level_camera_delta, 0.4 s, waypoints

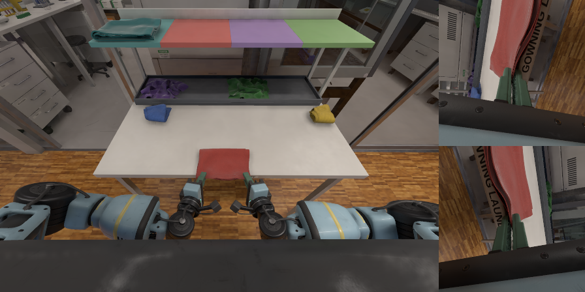R 100 535 276, -20 33 92, 0 -94 34, 5. L -61 535 277, 22 33 92, 0 94 -34, 5. Base. Head 0 52. Camera 1350, 0 78 62, 100 0 0

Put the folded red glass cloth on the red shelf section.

R501447503502500500495 L500446503502500500495 B500500500 E500499
